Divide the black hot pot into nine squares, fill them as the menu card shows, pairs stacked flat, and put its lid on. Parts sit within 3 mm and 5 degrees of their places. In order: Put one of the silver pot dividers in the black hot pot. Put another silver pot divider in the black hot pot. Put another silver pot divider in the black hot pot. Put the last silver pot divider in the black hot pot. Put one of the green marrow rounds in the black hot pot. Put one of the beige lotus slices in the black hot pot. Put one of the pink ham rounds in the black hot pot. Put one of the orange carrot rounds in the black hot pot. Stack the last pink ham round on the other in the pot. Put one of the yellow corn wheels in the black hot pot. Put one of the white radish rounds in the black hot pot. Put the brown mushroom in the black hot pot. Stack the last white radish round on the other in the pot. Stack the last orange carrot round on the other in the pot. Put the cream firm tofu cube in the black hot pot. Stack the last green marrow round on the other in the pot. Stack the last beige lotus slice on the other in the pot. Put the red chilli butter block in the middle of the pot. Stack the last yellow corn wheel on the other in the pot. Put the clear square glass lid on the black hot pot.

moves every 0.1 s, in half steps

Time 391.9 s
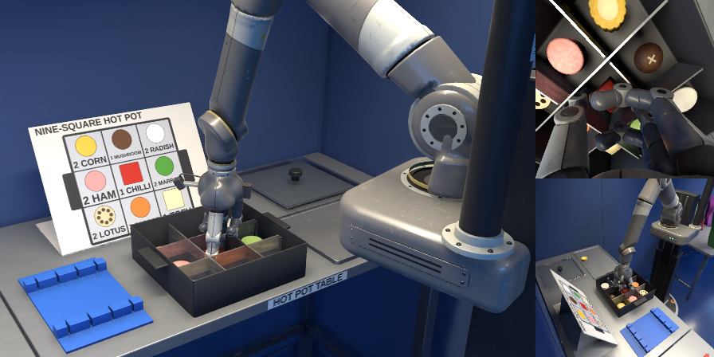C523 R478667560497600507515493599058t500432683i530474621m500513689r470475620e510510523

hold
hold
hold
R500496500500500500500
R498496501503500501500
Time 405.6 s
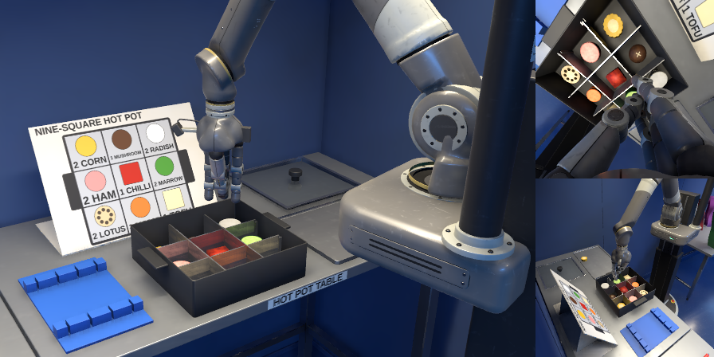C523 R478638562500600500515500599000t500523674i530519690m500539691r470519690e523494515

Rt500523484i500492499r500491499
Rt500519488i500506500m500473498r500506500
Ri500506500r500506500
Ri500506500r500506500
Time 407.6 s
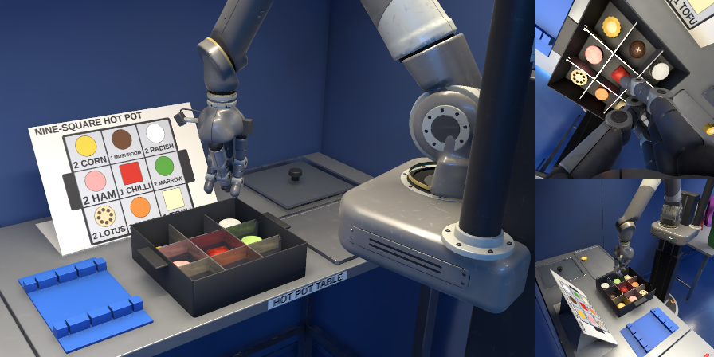C523 R480631559500600500531500595000t500524674i530500681m500540692r470499681e526489508

R510446469499534498500i500497498r500497498
R510448469500534500500i500497498r500497498
R511450471500536500500i500497498r500497498
R513448470499536498500i500497498r500497498
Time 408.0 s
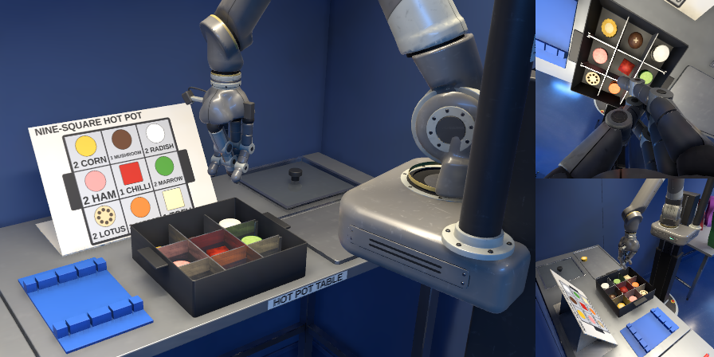C523 R482619552499600500556500583000t500524674i530496679m500540692r470496678e533483499

R511448471499534498500i500498498r500498498
R513450470499534498500i500498498r500498498
R512452473499534498500i500498498r500498498
R509462479499526498500i500498497r500498497
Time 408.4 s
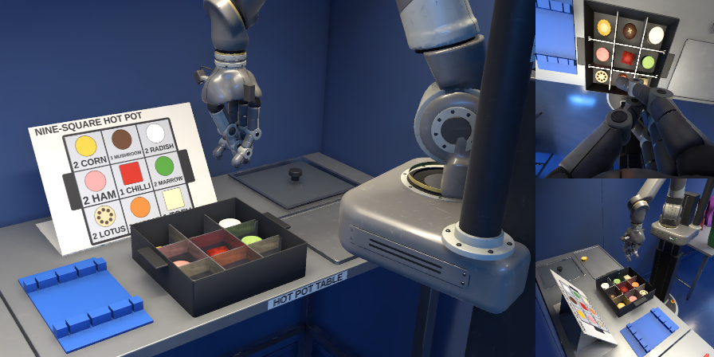C523 R485608545500600500576500565000t500524674i530493676m500540692r470493676e541477492

R504476486499516498500i500498497r500498497
R501490493500508500500i500497497r500498497
Ri500497497r500497497
Ri500497497r500497497
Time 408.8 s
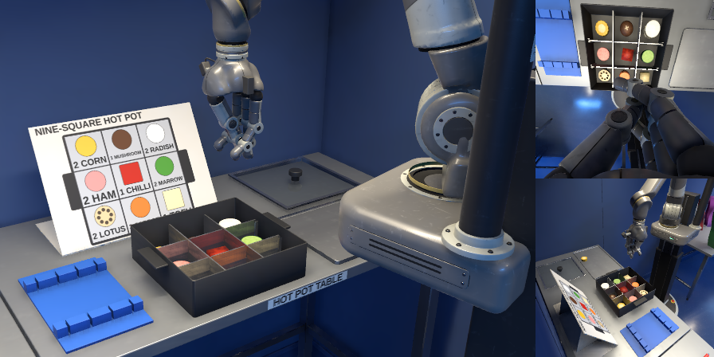C523 R485605543500600500581500559000t500524674i530490672m500540692r470490672e544476490

Ri500497497r500497496
Ri500497497r500497497
R500498500i500497497r500497496
Ri500497497r500497496
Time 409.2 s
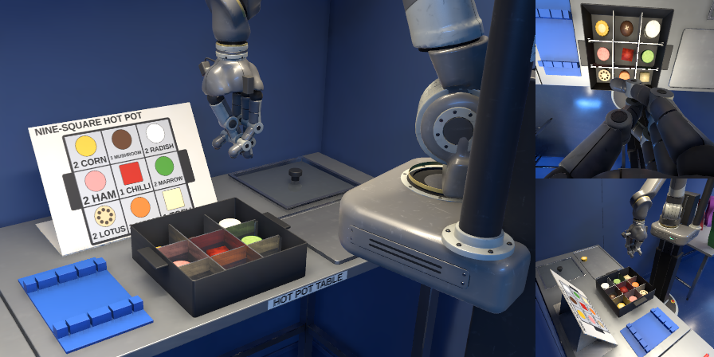C523 R485605543500600500581500559000t500524674i530487669m500540692r470486668e544476490

Ri500498497
Ri500498497r500497496
Ri500498497r500497496
Ri500498497
Ri500498497r500498496
Ri500498497r500498496
Ri500498497r500498496
Ri500498497r500498496
Ri500498496r500498496
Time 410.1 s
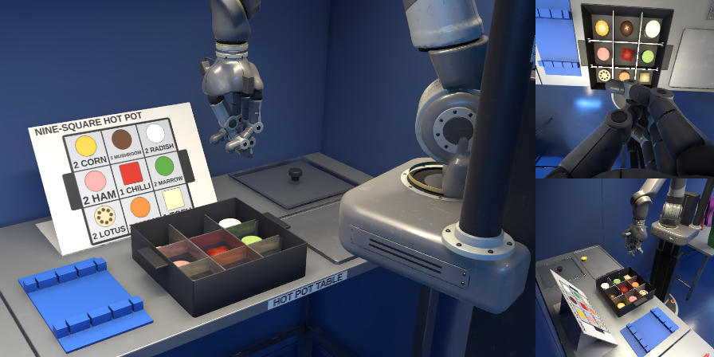C523 R485604543500600500580500559000t500524674i530481660m500540692r470479656e544476490

Rr500498496
Ri500498496r500498496
Ri500499496r500498496
Ri500499496r500499496
Ri500499496r500499496
Ri500498496r500499496
Ri500498496r500499496
Ri500498496r500499496
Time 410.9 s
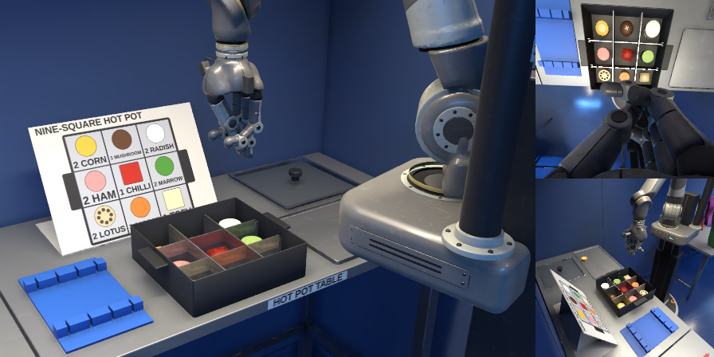C523 R485604543500600500580500559000t500524674i530476650m500540692r470475646e544476490

R496512505499498498500i500499496r500499496
R491530508501494497500i500499496r500499496
R478556514503488496500i500499496r500499496
R470580519506484494500i500499496r500499496
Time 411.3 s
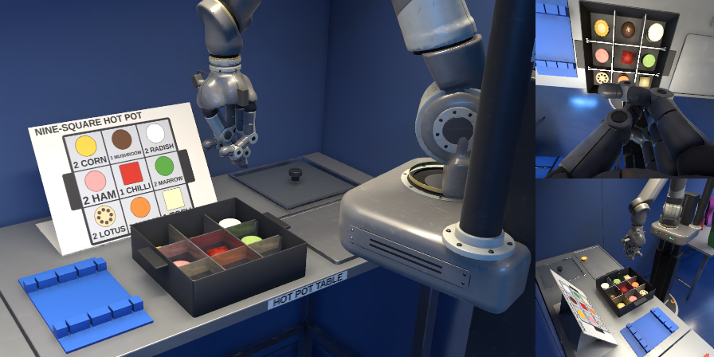C523 R482613546503600501577497564000t500524674i530475645m500540692r470474641e537479492

R465592524506482494500i500499496r500499496
R465596527506482494500i500499496r500499496
R465596527507482496500i500499496r500500496
R466596521508480498500i500499496r500500496
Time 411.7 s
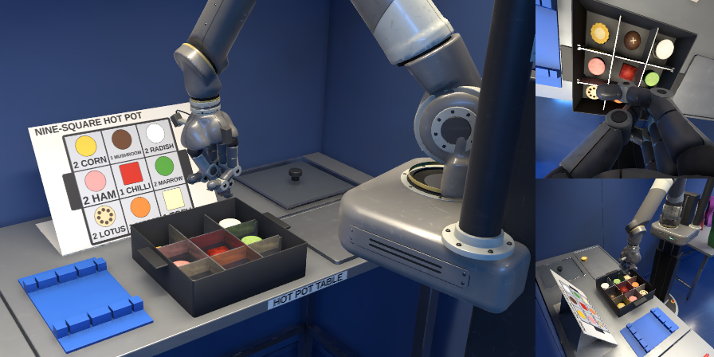C523 R474635551507600506567491574000t500524674i530474640m500540692r470473636e519491499

R470594519508482498500i500500496r500500496
R471588518507484496500i500500496r500500496
R481580515506488499500i500500496r500500496
R494570506i500500496r500500496
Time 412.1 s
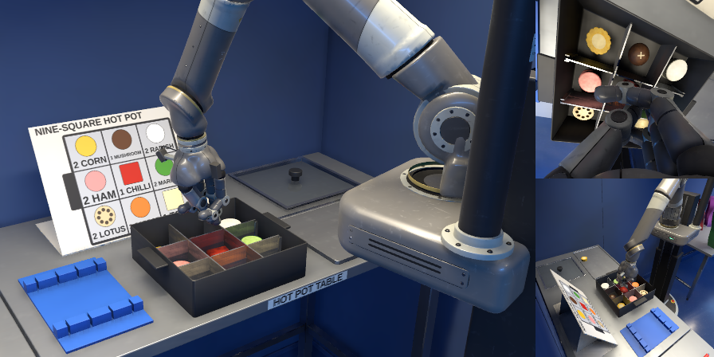C523 R469652555509599510558486580000t500524674i530474636m500540692r470473632e505505503

R501556502i500500496r500500496
R503544501i500500496r500500496
R500528500i500500496r500500496
Ri500500496r500500496
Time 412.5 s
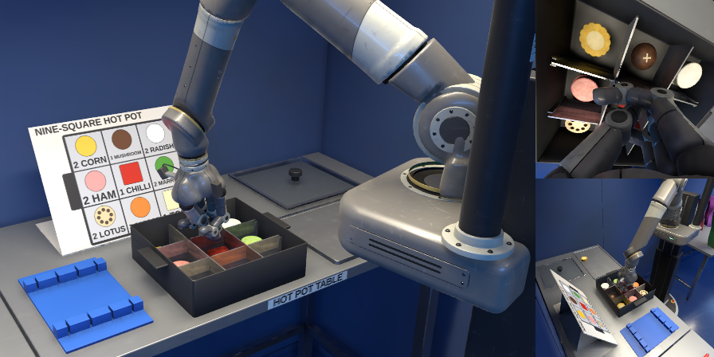C523 R470662555508599511558486580000t500524674i530474631m500540692r470474627e501511506

Ri500500496r500500496
R503498501500500500500i500500496r500501496
Ri500500496r500501496
Ri500500496r500501496
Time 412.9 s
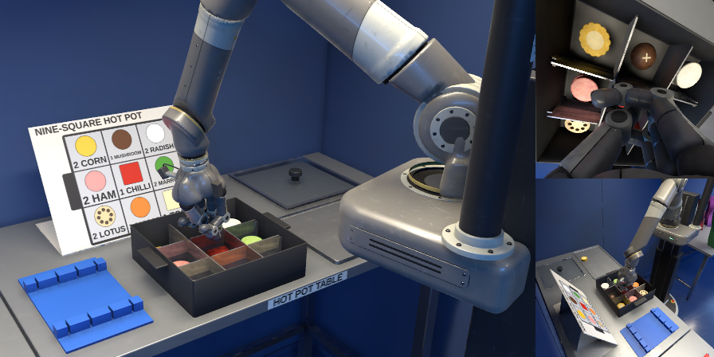C523 R470662555508599511558486580000t500524674i530474626m500540692r470474622e501511506

R500500500i500501496
R500504500i500501496
R501510502i500501496
R503514501
R503514501
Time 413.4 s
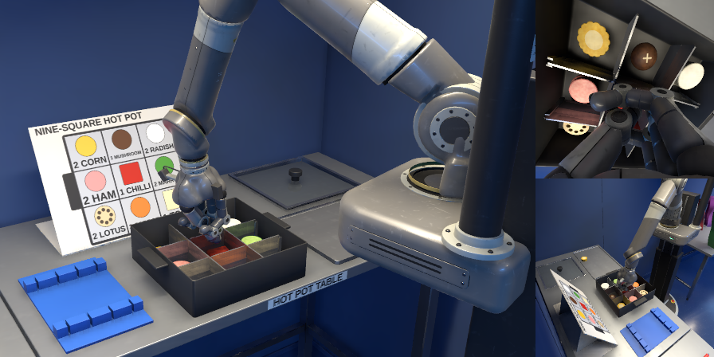C523 R470664555508599511558486580000t500524674i530475620m500540692r470475619e500512506

R502510499
hold
hold
R501500497
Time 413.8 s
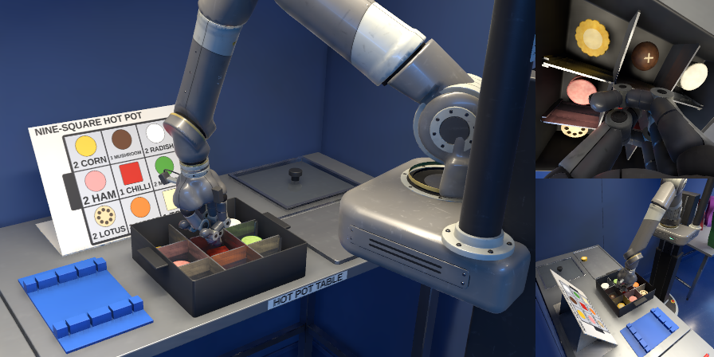C523 R470665555508599511558486580000t500524674i530475619m500540692r470475619e499513507

R501500497
R500498496
R500498496
R502500495
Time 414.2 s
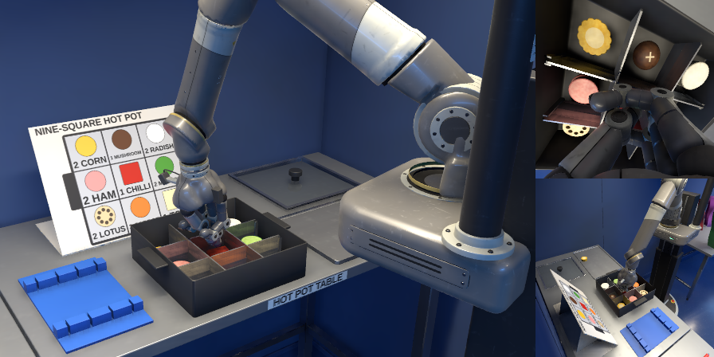C523 R470665554508599511558486580000t500524674i530475619m500540692r470475619e499513506

hold
R500500496
R500500496
R502498495
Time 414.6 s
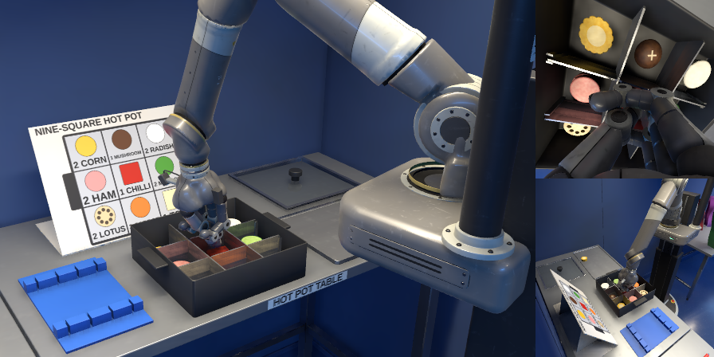C523 R470665553508599511558486580000t500524674i530475619m500540692r470475619e499513506

R502498495
hold
R500500496
hold
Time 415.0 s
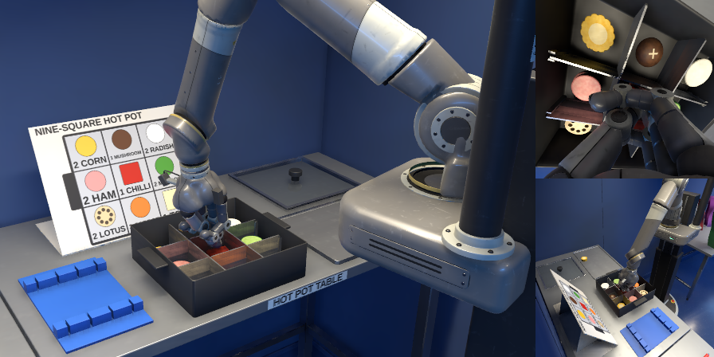C523 R470665552508599511558486580000t500524674i530475619m500540692r470475619e499512505

R500498500
R499488503
R499474503
R503448498
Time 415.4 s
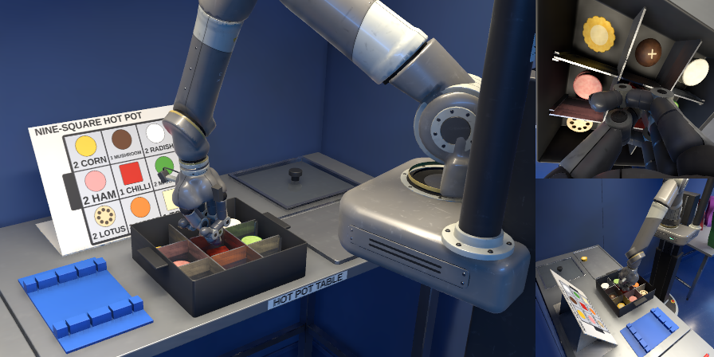C523 R470662552508599511558486580000t500524674i530475619m500540692r470475619e501510504

R512426493498500501500
R538422481491500505500
R559432474484500512500e591424527
R558450477484500512500e584440531
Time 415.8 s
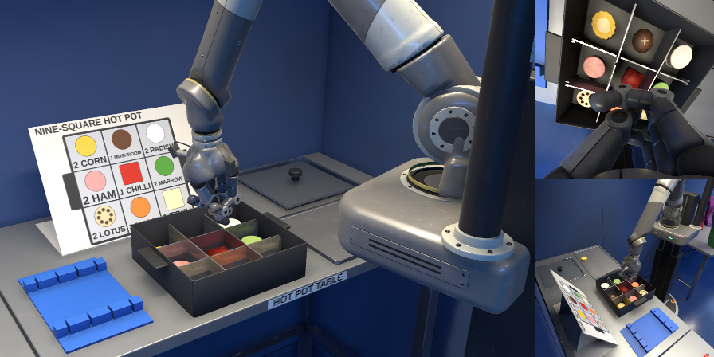C523 R475648549505600507558491581000t500524674i530475619m500540692r470475619e515496504

R543468483488500507500e559462520
R521486488
hold
hold
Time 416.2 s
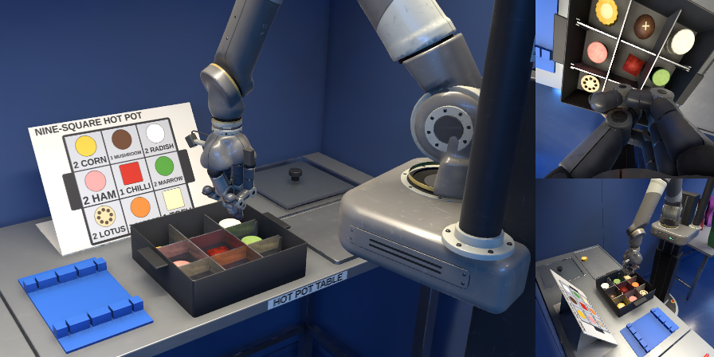C523 R483642546500600501559500581000t500524674i530475619m500540692r470475619e523491506

R501500502
hold
hold
R490510510502500499500
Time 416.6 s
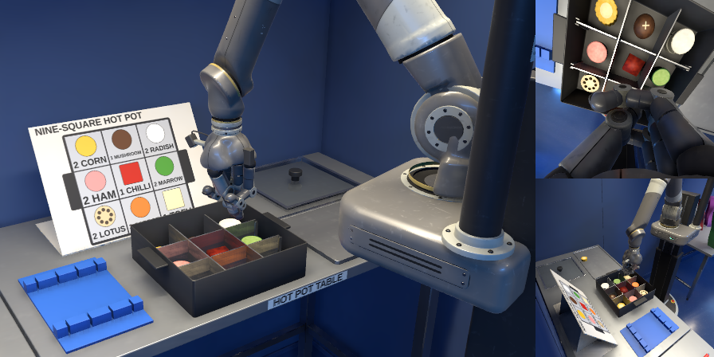C523 R483642546500600500559499581000t500524674i530475619m500540692r470475619e522491506

R477522520503500498500
R466536529506500494500
R463548532508500493500
R475556521
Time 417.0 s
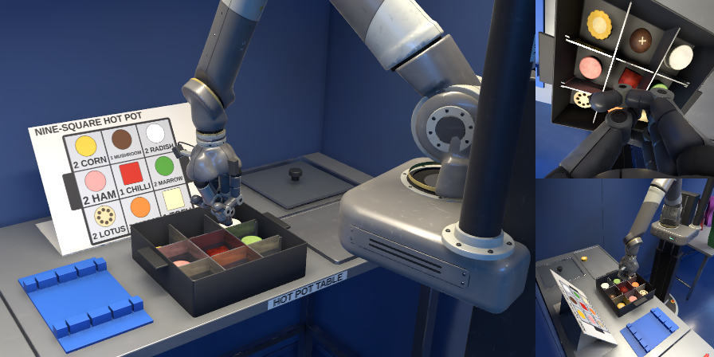C523 R476651552505600504559494581000t500524674i530475619m500540692r470475619e513499508

R493558508
R501550502503500501500
R502538499
R499522498
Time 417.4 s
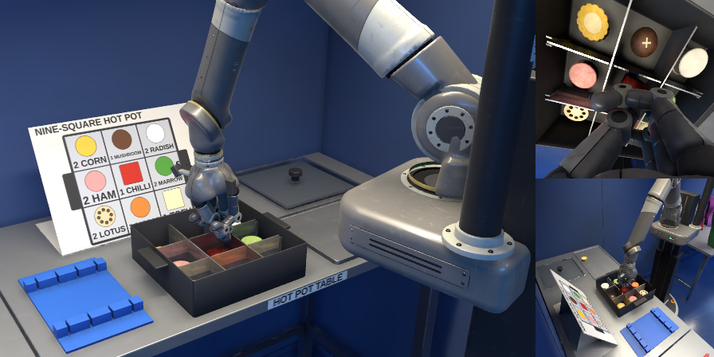C523 R476661553505600505559493581000t500524674i530475619m500540692r470475619e507507511

hold
hold
hold
hold
